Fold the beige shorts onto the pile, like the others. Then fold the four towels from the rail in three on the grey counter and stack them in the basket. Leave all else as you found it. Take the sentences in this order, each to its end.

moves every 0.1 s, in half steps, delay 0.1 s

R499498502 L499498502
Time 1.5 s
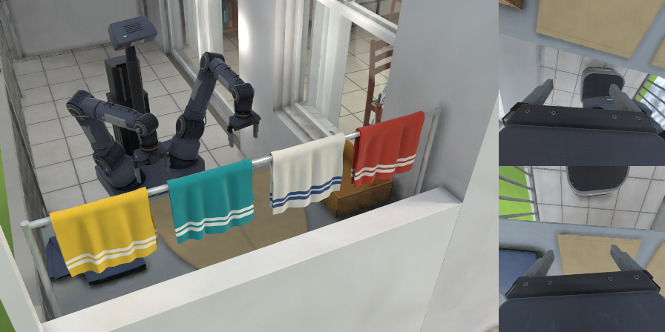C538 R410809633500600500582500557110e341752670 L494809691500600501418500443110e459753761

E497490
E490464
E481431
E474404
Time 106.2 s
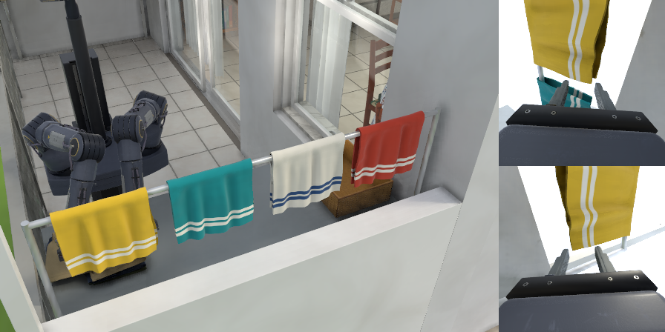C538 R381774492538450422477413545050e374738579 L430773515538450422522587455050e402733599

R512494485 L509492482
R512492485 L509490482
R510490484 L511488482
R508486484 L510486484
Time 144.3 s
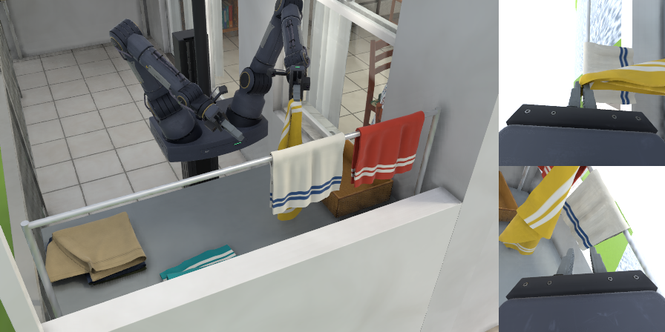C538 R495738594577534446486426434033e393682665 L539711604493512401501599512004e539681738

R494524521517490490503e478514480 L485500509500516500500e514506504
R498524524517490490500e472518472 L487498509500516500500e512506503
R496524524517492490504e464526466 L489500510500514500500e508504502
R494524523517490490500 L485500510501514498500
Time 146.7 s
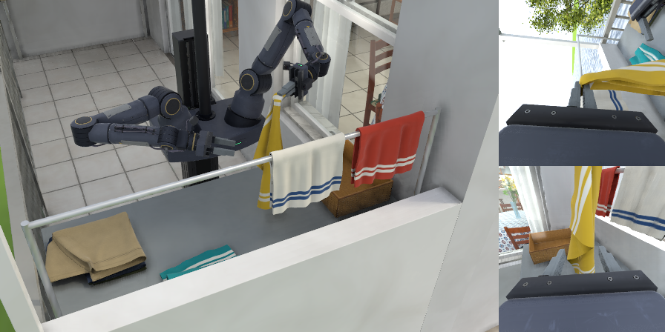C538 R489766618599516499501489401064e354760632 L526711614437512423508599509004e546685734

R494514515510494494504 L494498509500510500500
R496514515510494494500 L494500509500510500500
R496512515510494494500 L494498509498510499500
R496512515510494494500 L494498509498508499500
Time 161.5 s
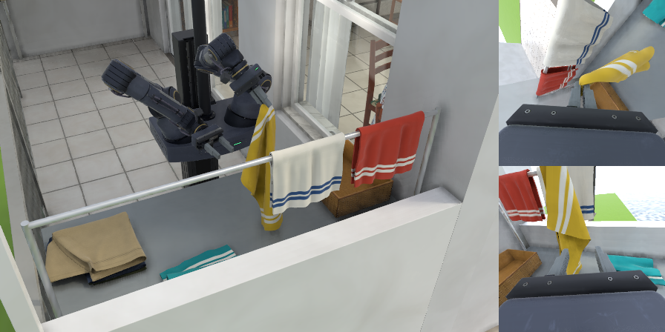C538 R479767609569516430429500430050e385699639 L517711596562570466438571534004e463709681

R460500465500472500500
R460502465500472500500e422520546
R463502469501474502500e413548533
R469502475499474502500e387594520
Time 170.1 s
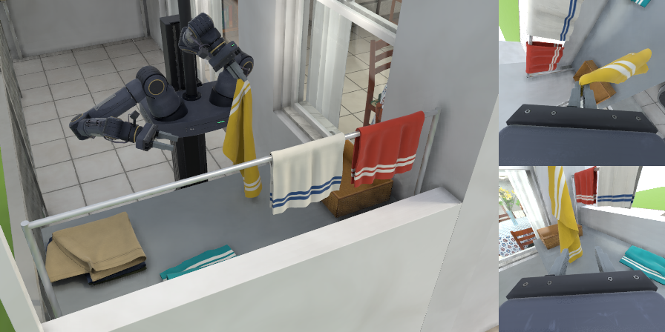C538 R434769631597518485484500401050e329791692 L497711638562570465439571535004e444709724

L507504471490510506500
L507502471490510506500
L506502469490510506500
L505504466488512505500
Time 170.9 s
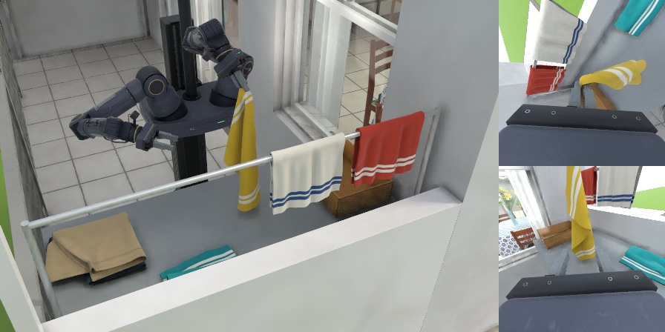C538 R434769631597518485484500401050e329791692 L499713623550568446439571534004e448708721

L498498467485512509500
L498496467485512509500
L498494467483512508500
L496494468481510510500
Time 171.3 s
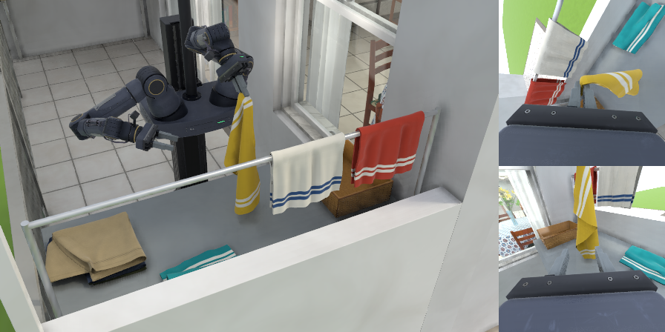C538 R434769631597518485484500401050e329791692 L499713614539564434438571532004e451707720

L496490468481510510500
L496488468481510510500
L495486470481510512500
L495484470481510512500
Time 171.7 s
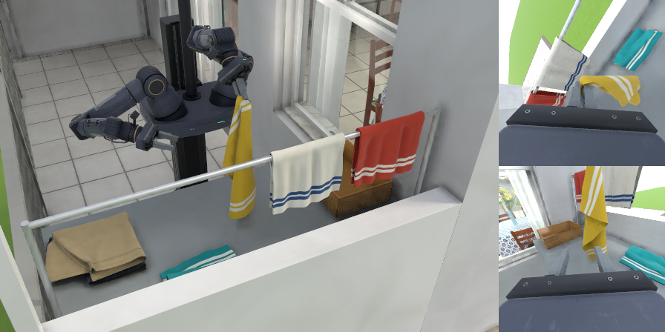C538 R434769631597518485484500401050e329791692 L497711607531557424435571527004e453707720

L497482472479510511500
L496480474479508511500
L496476476478506513500
L498472477476506514500
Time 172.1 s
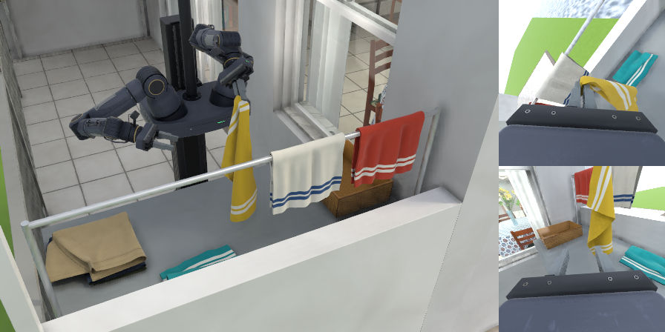C538 R434769631597518485484500401050e329791692 L496707599520546413430568520004e457705719

L501470480476504512500
L503470482476504512500
L502468484476502514500
L507466487475500516500
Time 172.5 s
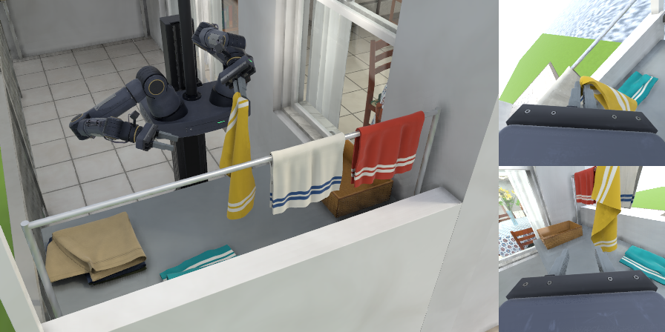C538 R434769631597518485484500401050e329791692 L496701594513531406424564510004e460703720

L509464490476500514500
L512464493476498514500
L514464495478498515500
L517462498477496517500
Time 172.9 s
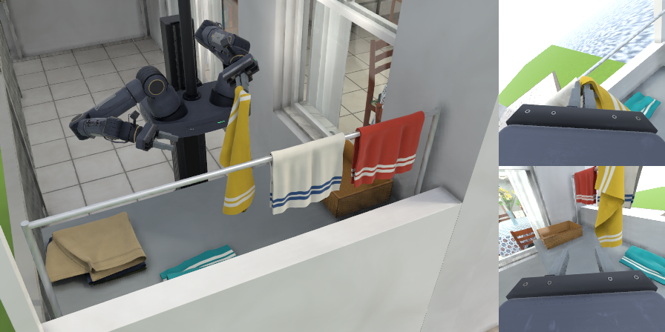C538 R434769631597518485484500401050e329791692 L499693592512516402417556499004e462701720

L520462501477494517500
L524464502477492517500
L528466505477492517500
L531466510479490519500
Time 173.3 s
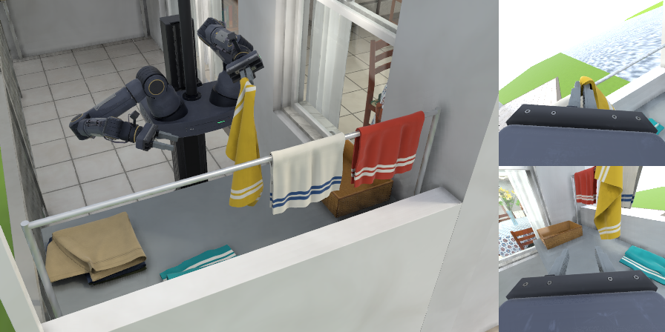C538 R434770631597518485484500401050e329791692 L503686591516501401411544487004e465699721

L532468512481488518500
L532470512481488518500
L535474515480486520500e511490505
L538478520482486520500e507494504
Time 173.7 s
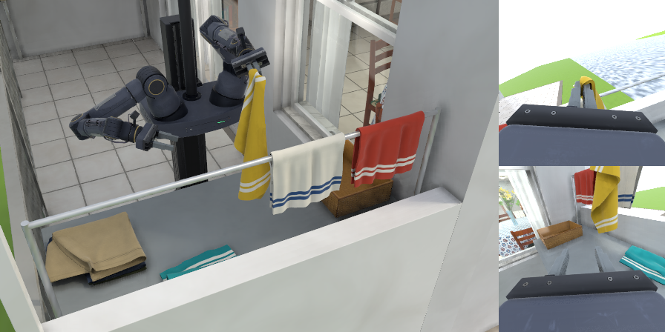C538 R434769631597518485484500401050e329791692 L509681593523492403408531475005e466698722

L542482523485486519500e501498502
L542486523487484519500e503496503
L540488523488482522500e516486510
L539492524490484522500e525480515
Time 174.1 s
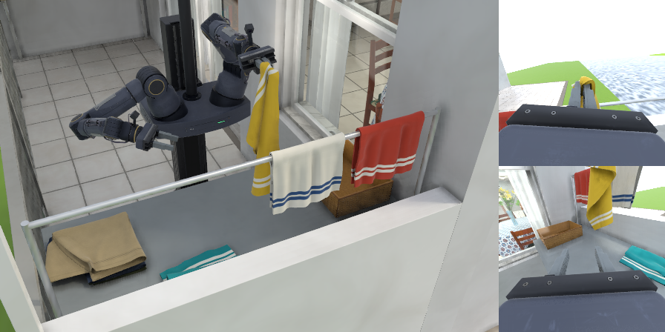C538 R434769631597518485484500401050e329791692 L519677597538486409409511460005e469696724

L540496529490484522500
L540502529494482523500
L536508528496482522500
L538510530498484522500
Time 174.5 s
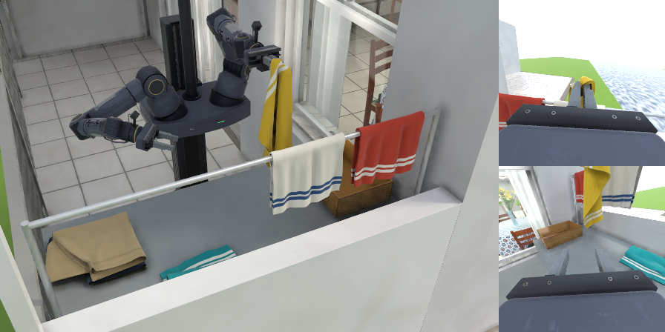C538 R434769631597518485484500401050e329791692 L527677603551489415414495449005e474692728

L533516531500484525500
L529520532502484525500
L525524531504484524500
L523526533504486524500
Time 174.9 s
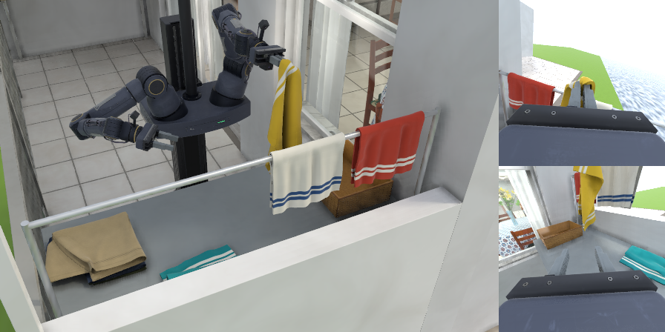C538 R434769631597518485484500401050e329791692 L533681608561498420422482441005e477689731

L519530532506486524500
L512530532508488525500
L508534533510490525500
L504534532512490526500
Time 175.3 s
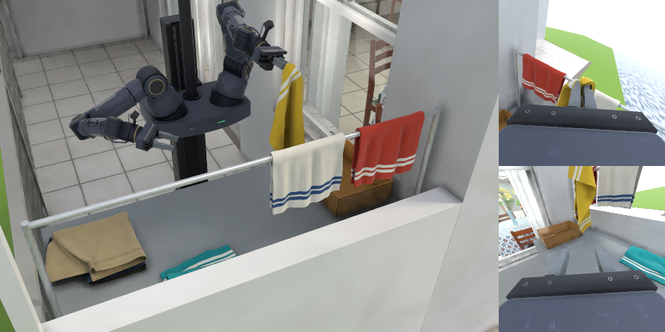C538 R434769631597518485484500401050e329791692 L536689615567516427433472432005e482686735

L498536532512492524500
L494536531514494524500
L490536532515496522500
L485534533515496522500
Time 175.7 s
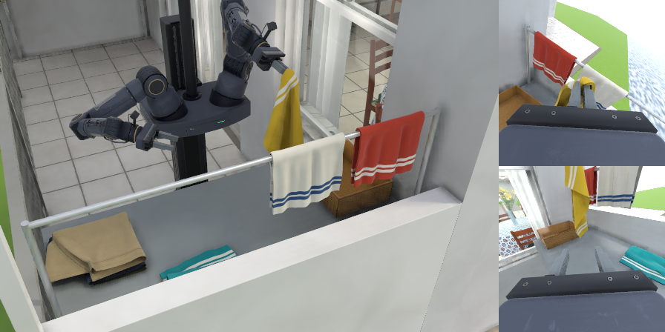C538 R434769631597518485484500401050e329791692 L535697621566535433441468426005e485684738

L477534533517500523500
L476532531517500523500
L473532532517502523500
L471528534517504521500
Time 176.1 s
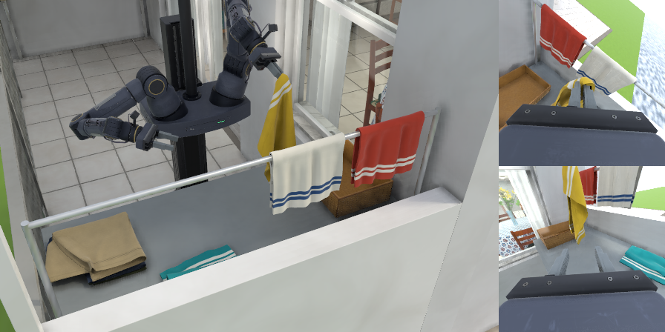C538 R434770631597518485484500401050e329791692 L529705627558553438446468422005e488682742

L468526535517504521500
L466524535517506521500
L465522532518506519500
L462520534518508517500
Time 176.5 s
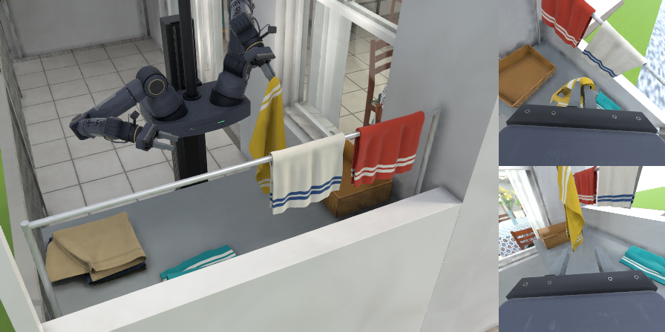C538 R434769631597518485484500401050e329791692 L522710634546569444447470420005e491681745

L461516533516510517500
L461514533514510516500
L461512533514510516500
L462510534514510516500
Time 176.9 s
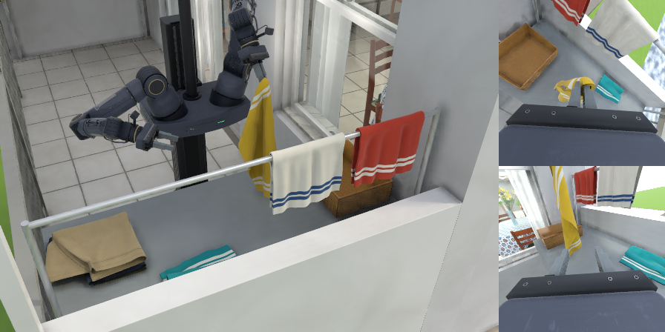C538 R434769631597518485484500401050e329791692 L513714641533580449445473421005e493680748

L462508534514510516500
L465504532513510514500
L478502521508508508500
hold
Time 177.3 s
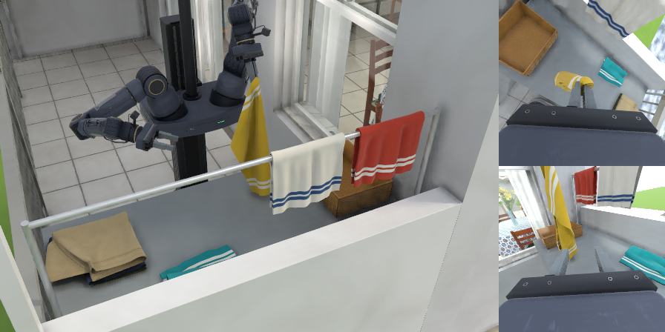C538 R434769631597518485484500401050e329791692 L505715646522586455441474423005e495679750

hold
hold
hold
L501498504500500498500
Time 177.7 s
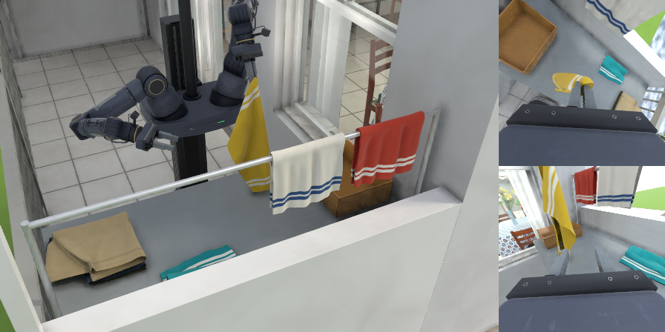C538 R434769631597518485484500401050e329791692 L505716646521587455441474423005e495680750

hold
hold
hold
hold
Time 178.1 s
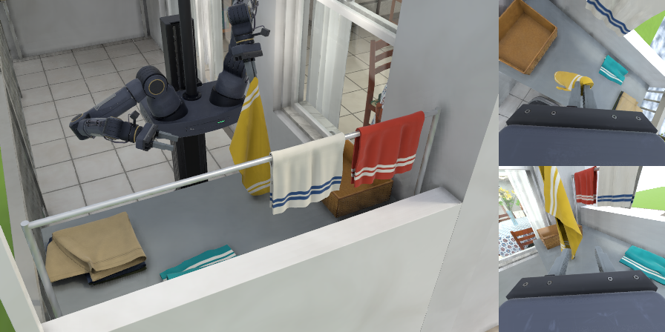C538 R434769631597518485484500401050e329791692 L505715646522587455441475423005e495680750

hold
hold
hold
hold
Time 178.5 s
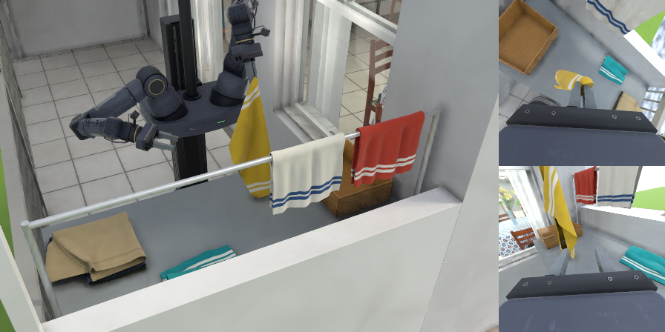C538 R434769631597518485484500401050e329791692 L505715646522587455441475423005e495680750

hold
hold
hold
hold
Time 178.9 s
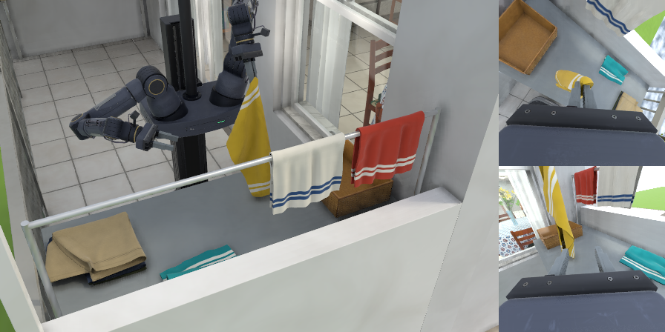C538 R434769631597518485484500401050e329791692 L505715646522587455441475423005e495680750

hold
hold
hold
hold
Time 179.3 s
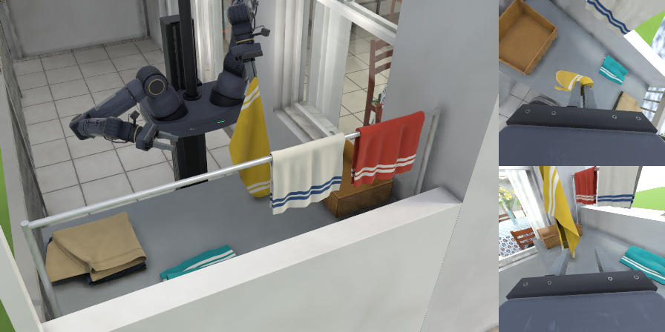C538 R434769631597518485484500401050e329791692 L505715646522587455441475423005e495680750

hold
hold
hold
hold
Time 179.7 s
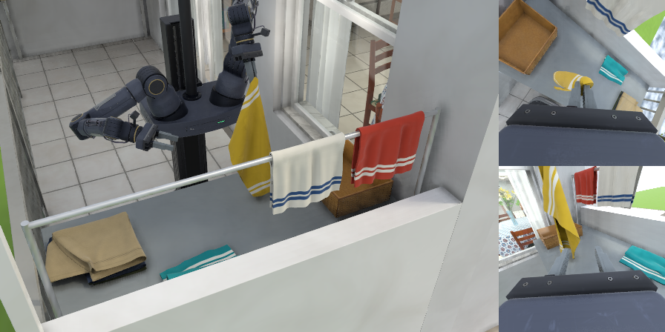C538 R434769631597518485484500401050e329791692 L505715646522587455441475423005e495680750

hold
hold
hold
hold
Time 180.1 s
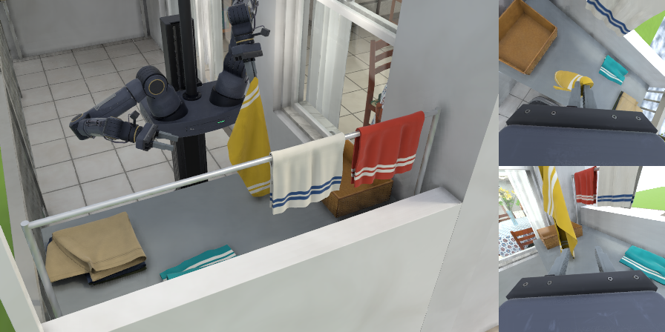C538 R434769631597518485484500401050e329791692 L505715646522587455441475423005e495680750

hold
hold
hold
hold
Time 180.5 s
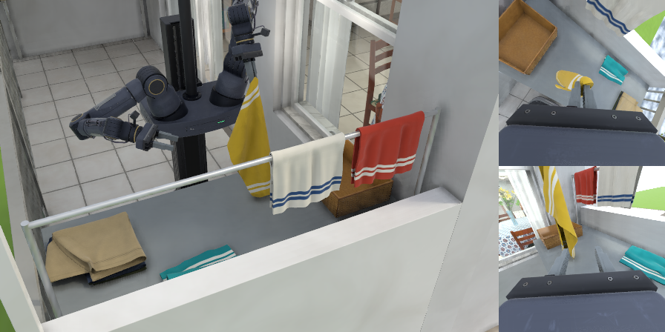C538 R434769631597518485484500401050e329791692 L505715646522587455441475423005e495680750

hold
hold
hold
hold
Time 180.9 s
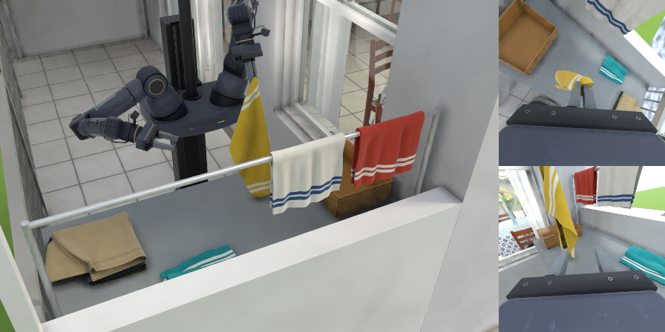C538 R434769631597518485484500401050e329791692 L505715646522587455441475423005e495680750

hold
hold
hold
hold
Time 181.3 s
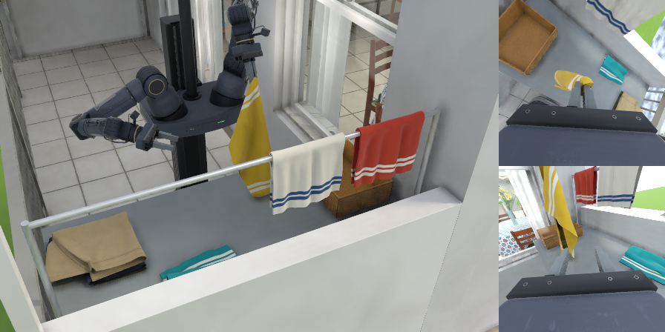C538 R434769631597518485484500401050e329791692 L505715646522587455441475423005e495680750

hold
hold
hold
hold
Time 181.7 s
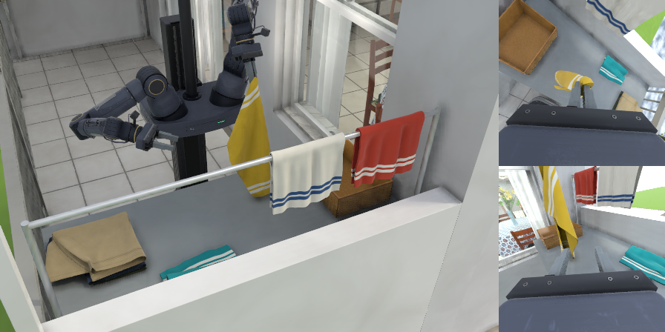C538 R434769631597518485484500401050e329791692 L505715646522587455441475423005e495680750

hold
hold
hold
hold
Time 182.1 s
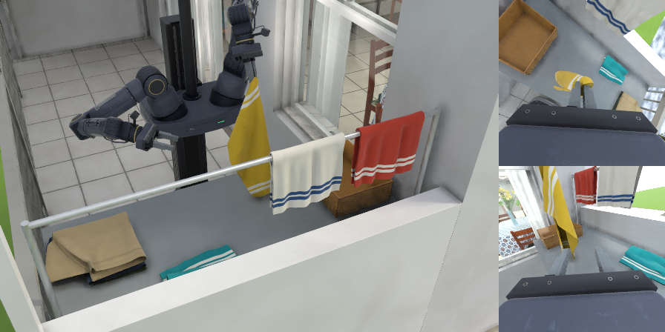C538 R434769631597518485484500401050e329791692 L505715646522587455441475423005e495680750

hold
hold
hold
hold
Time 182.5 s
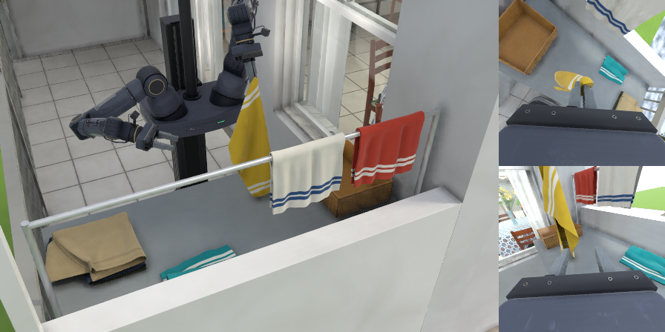C538 R434769631597518485484500401050e329791692 L505715646522587455441475423005e495680750

hold
hold
hold
hold
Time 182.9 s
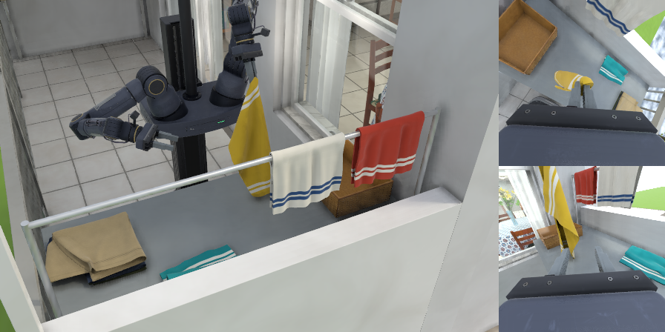C538 R434769631597518485484500401050e329791692 L505715646522587455441475423005e495680750

hold
hold
hold
hold
